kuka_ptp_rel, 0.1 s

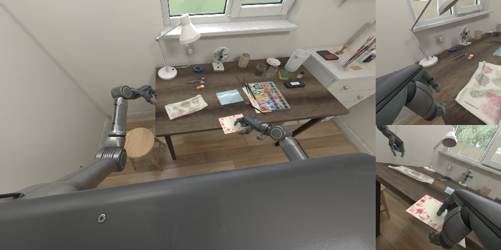R joints -12 36 107 60 -44 -12, 486 -392 9, 18 31 -93, 95 21 25, 27, tips 18 24 148, 18 86 149, 8 52 88, -12 48 78, -25 47 71. L joints 30 8 83 32 -69 1, 738 133 84, 0 -39 -92, -96 24 -10, 18, tips 18 -31 148, 18 -81 149, 8 -52 88, -12 -48 78, -25 -46 71. Torso joints 764. Camera 122 -11 728, 51 -7 -85, -13 -99 0

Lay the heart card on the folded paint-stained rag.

R: PTP_REL {A1 -0.35, A2 -0.48, A3 -2.12, A4 8.01, A5 2.44, A6 -8.90}
R: GRIP(0.0)
R: SET_thumb({thumb_x 0.6, thumb_y 9.3, thumb_z -2.9})
R: SET_index({index_x 1.1, index_y -8.4, index_z -3.3})
R: SET_middle({middle_x 0.0, middle_y 0.0, middle_z -1.2})
L: GRIP(18.1)
